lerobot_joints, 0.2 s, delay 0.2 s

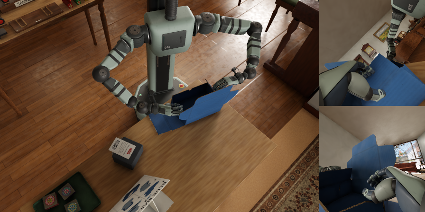R joints 81 56 59 103 -36 -22 -45, 481 -72 860, -14 95 -27, 85 25 46, 16, tips 14 27 104, 18 55 105, 4 56 105, -9 57 102. L joints 77 75 90 108 8 -47 -109, 442 164 884, 11 -70 -70, -11 70 -71, 49, tips 13 -9 105, 18 -69 105, 4 -73 105, -10 -76 102. Torso joints 604. Base. Camera 1161 -399 2017, -52 16 -84, 28 96 1
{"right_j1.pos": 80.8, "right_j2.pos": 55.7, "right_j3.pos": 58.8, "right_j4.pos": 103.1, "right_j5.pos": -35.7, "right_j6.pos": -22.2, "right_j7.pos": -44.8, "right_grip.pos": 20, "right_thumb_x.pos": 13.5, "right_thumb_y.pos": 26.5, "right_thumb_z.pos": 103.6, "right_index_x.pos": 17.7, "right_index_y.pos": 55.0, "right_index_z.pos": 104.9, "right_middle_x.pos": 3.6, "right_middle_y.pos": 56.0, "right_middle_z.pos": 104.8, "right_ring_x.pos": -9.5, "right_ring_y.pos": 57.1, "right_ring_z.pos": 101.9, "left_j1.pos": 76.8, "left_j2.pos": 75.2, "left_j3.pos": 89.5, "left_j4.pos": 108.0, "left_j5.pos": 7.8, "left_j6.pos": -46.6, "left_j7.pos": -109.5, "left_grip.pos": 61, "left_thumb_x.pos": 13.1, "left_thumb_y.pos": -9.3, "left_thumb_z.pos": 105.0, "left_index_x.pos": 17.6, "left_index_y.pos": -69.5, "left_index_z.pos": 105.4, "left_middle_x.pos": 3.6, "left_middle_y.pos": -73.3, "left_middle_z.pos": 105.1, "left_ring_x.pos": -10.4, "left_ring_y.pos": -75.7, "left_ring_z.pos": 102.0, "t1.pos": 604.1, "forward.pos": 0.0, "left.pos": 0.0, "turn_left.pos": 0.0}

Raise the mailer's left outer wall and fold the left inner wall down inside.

{"right_j1.pos": 80.1, "right_j2.pos": 55.4, "right_j3.pos": 58.8, "right_j4.pos": 103.0, "right_j5.pos": -35.9, "right_j6.pos": -21.9, "right_j7.pos": -44.6, "right_grip.pos": 24, "right_thumb_x.pos": 12.7, "right_thumb_y.pos": 23.8, "right_thumb_z.pos": 103.7, "right_index_x.pos": 17.6, "right_index_y.pos": 55.6, "right_index_z.pos": 104.9, "right_middle_x.pos": 3.6, "right_middle_y.pos": 56.1, "right_middle_z.pos": 104.8, "right_ring_x.pos": -10.5, "right_ring_y.pos": 57.3, "right_ring_z.pos": 102.0, "left_j1.pos": 82.0, "left_j2.pos": 72.4, "left_j3.pos": 90.0, "left_j4.pos": 110.0, "left_j5.pos": 18.6, "left_j6.pos": -40.0, "left_j7.pos": -110.3, "left_grip.pos": 74, "left_thumb_x.pos": 12.8, "left_thumb_y.pos": -3.2, "left_thumb_z.pos": 103.9, "left_index_x.pos": 17.6, "left_index_y.pos": -75.4, "left_index_z.pos": 105.4, "left_middle_x.pos": 3.6, "left_middle_y.pos": -75.8, "left_middle_z.pos": 105.1, "left_ring_x.pos": -10.4, "left_ring_y.pos": -75.4, "left_ring_z.pos": 102.0, "t1.pos": 602.6, "forward.pos": 0.0, "left.pos": 0.1, "turn_left.pos": 0.0}
